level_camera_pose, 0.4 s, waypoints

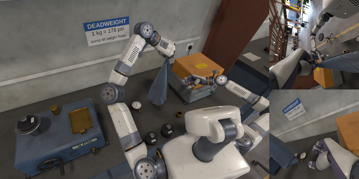R 367 701 732, -83 47 -30, -34 1 94, 34, tips 15 22 124, 21 71 126, 4 71 126, -13 72 122, -28 74 109. L 184 439 669, 29 82 50, -86 0 51, 0, tips 14 -49 122, 23 -52 126, 4 -45 124, -13 -47 121, -27 -49 109. Base. Camera 1854, 1 72 70, 100 -1 0
R592675433417547470466501594034t500500500i500500500m500500500r500500500l500500500 L546610417529582550414500551000t500500500i500500500m500500500r500500500l500500500 B500500500

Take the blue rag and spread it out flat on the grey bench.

R592675433417547470466501594035i500501500 Lt507470481i495525487m501509495l500499500
